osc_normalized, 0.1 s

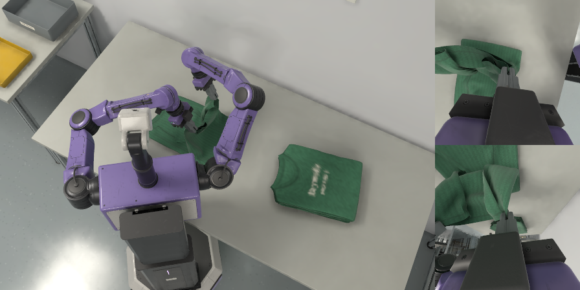R 465 -289 1007, -35 -34 -87, 77 -63 -7, 4. L 322 -181 1006, -24 -42 -87, -82 58 -6, 4. Base. Camera -557 -136 2582, 45 -8 -89, -16 -99 1

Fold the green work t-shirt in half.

[0.043, 0.059, -0.063, -0.025, 0.020, 0.003, 0.97, 0.038, 0.055, -0.063, -0.026, 0.016, 0.003, 0.97, 0.000, 0.000, 0.000]
